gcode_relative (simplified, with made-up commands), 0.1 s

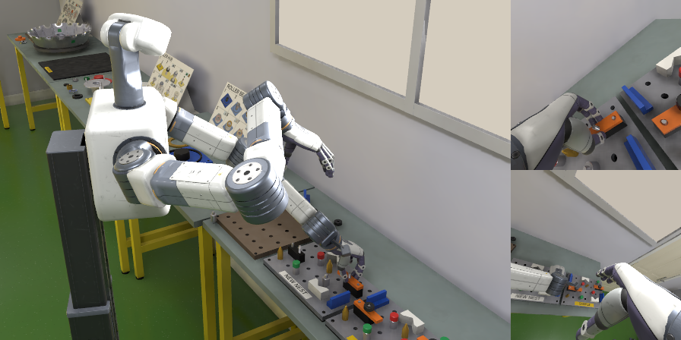R 461 -150 454, 0 0 -100, 100 0 0, 96, tips 15 -12 123, 21 106 124, 4 106 125, -13 107 122, -28 104 102. L 635 -56 47, 3 -1 -100, -94 -35 -3, 16, tips 16 -31 124, 24 -62 125, 6 -62 125, -10 -43 56, -22 -42 51. Base. Camera 133 -1459 1126, 14 88 -44, 99 -16 -1

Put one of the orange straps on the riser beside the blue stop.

T2 G91 G1 X0.1 Y-0.4 Z0.5 A0.0 B0.0 C0.0 S2.6
T2 M100 (thumb) -1.0 12.0 4.0
T2 M100 (index) 1.0 -6.5 2.0
T2 M100 (middle) 0.4 -5.5 2.0
